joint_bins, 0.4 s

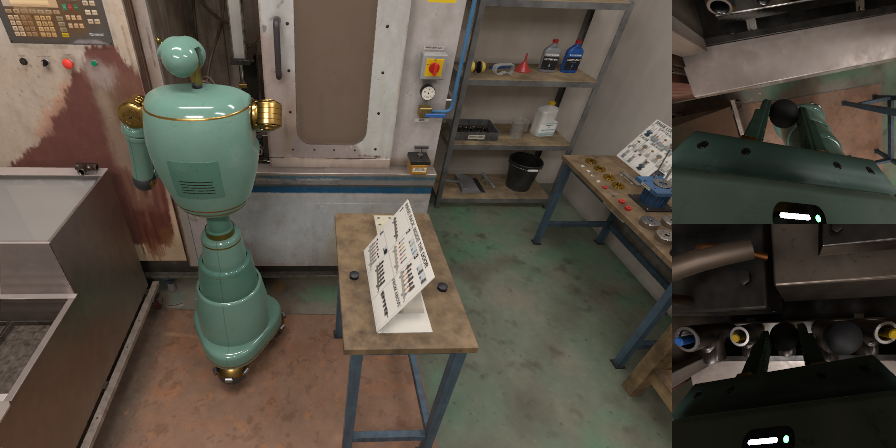R joints 60 -12 -65 52 60 -93 73, 547 89 1032, 35 7 -94, 20 -98 -1, 37. L joints 1 12 -20 138 71 -147 66, 326 158 1049, 32 -13 -94, -38 -93 0, 37. Torso joints 496. Base. Camera -1435 -445 1991, 79 -4 -61, -2 -100 3

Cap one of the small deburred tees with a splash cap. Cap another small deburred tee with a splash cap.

127 128 128 127 127 130 127 2 128 128 128 128 128 128 128 1 128 128 128 128
